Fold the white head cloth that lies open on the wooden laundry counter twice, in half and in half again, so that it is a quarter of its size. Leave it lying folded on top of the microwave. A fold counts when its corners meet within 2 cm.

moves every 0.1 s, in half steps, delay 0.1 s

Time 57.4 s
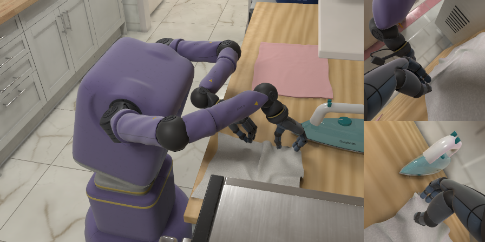C537 R566701474490598485600510499036t517515605i526566607m507566607e481660445 L536699486548582470430557544002t517469606i526451607m507451607e529670580

R510506504500502500500e526552500 L504512517
R504506500 L499512509
R499508502 L498510506e506524502
R498502503 Le506524502
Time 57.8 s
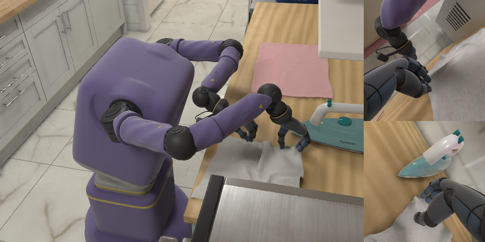C537 R568703475490598485599510498036t517515605i526566607m507566607e483666445 L537702489548583470430556544002t517469606i526451607m507451607e531673582

R498500503 L499500502
hold
hold
hold
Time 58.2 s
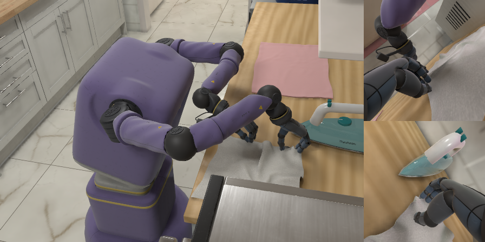C537 R568703475490598485600510498036t517515605i526566607m507566607e483666444 L537702489548583470430556544002t517469606i526451607m507451607e531674582

hold
hold
L498496503
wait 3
R498500503 L498500503
R495508504 L498506503
R495512504 L499510502
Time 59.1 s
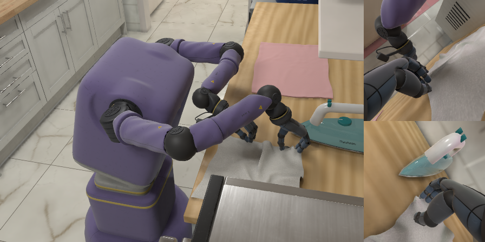C537 R568704475490598485600510498036t517515605i526566607m507566607e483666444 L537703489548583470430556544002t517469606i526451607m507451607e531674582

R495512504 L499512502t500501500
R498516503 L499514502
R499518502 L502514501t500505501
R497518501 L502512501t500507501
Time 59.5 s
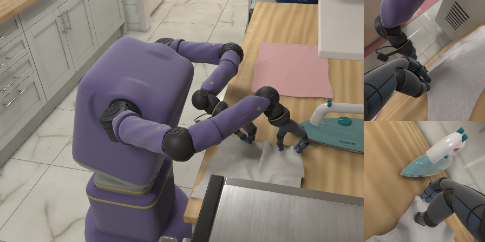C537 R568704475492599486600508498035t517515605i526565606m507565606e483667444 L536704489548582469431557544000t517463604i526451607m507451607e531675582

R497520501 L502512501t500509502
L498514503t500511503
L491514506t499513503
R496522502i500502501 L483514508t499515504
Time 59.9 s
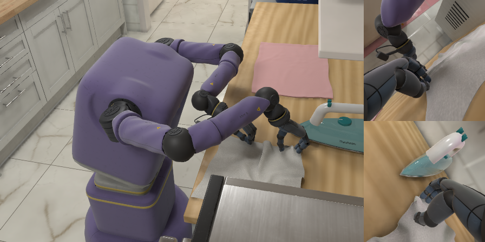C537 R568705475493599486600507498034t517515605i526564606m507564606e483667444 L536705490548582469431557544000t518460602i526451607m507451607e531676582

L478514512t499517505
R494520501i500504502m500502501 L476514511t499520506
L478514512t499522506
L476516511t499524506
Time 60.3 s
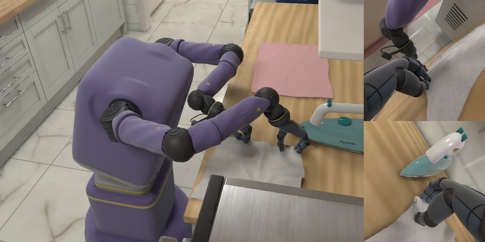C537 R568705475493599486600507498034t517515605i526564606m507564606e483667444 L532705492549582469431558543000t517459603i526450607m507450607e531676582

Ri500505502 L475516513t499526506
R494522501 L475518513t499529506
L476518511t499531505
Ri500505502 L476518511t498533505
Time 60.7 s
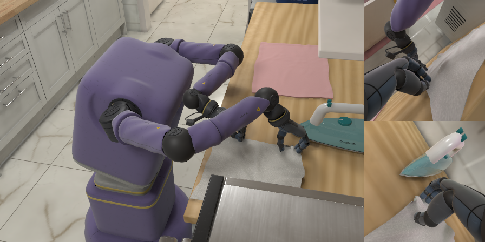C537 R568705475493599486600507498034t517515605i526564606m507564606e483667443 L528705494549581468431558543000t518459603i526450607m507450607e531676582

Ri500506502 L474518512t498535504
L479518510t498536504
L487518506t499538504
Ri500507503 Lt499538504
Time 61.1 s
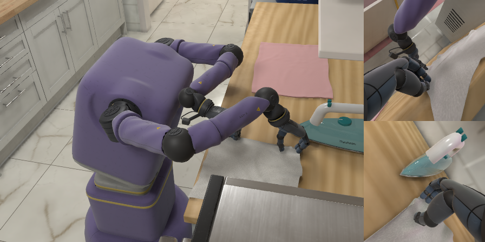C537 R568705475493599486600507498034t517515605i526564606m507564606e483667443 L525705495549581468431558543000t517461603i526450607m507450607e531677581

Lt499538503
Lt499538503
L488520504
R497524501i500508502 L484522506
R497526501 L480522509t500538504
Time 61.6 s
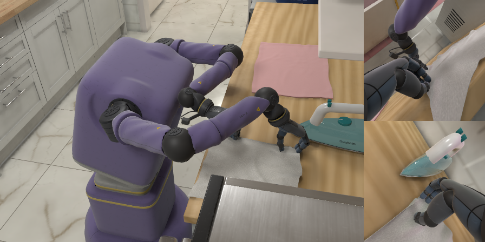C537 R568705475493599486600507498034t517515605i526564606m507564606e483667443 L525705496549581468431558543000t517463602i526451607m507451607e531676581

L477522509
Ri500509502 L475522510t499540504
R494526501i500510503 L475522510
R494528501 L477522509t499542504
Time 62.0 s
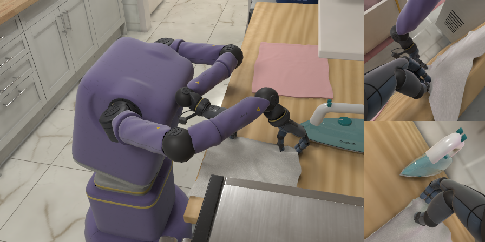C537 R568705475493599486600507498034t517515605i526564606m507564606e483667443 L522705497549581468431559542000t518462602i526451607m507451607e531677581

Ri500511503 L477522509
R497528501 L483524508t499542503
hold
hold
